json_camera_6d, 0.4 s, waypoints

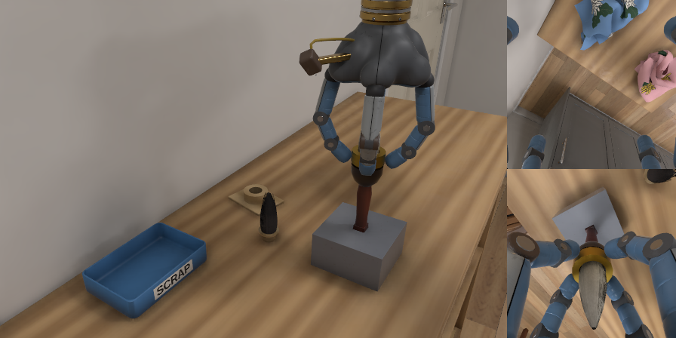R 164 -23 628, 2 89 46, 29 -45 85, 46, tips 0 -32 179, 34 1 179, -1 33 178, -32 0 179. L -397 94 192, 2 89 46, 68 -35 64, 195, tips 0 110 179, 110 0 179, 0 -110 179, -110 0 179. Camera 461, -2 -89 -46
{"right": {"position": [0.164, -0.023, 0.628], "rotation": [-0.958, -0.117, 0.262, 0.287, -0.448, 0.847], "gripper": 0.046, "thumb": [0.000, -0.032, 0.179], "index": [0.034, 0.001, 0.179], "middle": [-0.001, 0.033, 0.178], "ring": [-0.032, 0.000, 0.179]}, "left": {"position": [-0.397, 0.094, 0.192], "rotation": [-0.732, -0.299, 0.612, 0.681, -0.350, 0.643], "gripper": 0.195, "thumb": [0.000, 0.110, 0.179], "index": [0.110, 0.000, 0.179], "middle": [0.000, -0.110, 0.179], "ring": [-0.110, 0.000, 0.179]}}

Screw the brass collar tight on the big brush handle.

{"right": {"position": [0.164, -0.023, 0.628], "rotation": [-0.881, 0.235, -0.411, -0.473, -0.398, 0.786], "gripper": 0.056, "thumb": [0.000, -0.038, 0.179], "index": [0.038, 0.000, 0.178], "middle": [0.000, 0.037, 0.178], "ring": [-0.038, 0.000, 0.179]}, "left": {"position": [-0.397, 0.094, 0.192], "rotation": [-0.732, -0.300, 0.611, 0.681, -0.349, 0.644], "gripper": 0.195, "thumb": [0.000, 0.110, 0.179], "index": [0.110, 0.000, 0.179], "middle": [0.000, -0.110, 0.179], "ring": [-0.110, 0.000, 0.179]}}
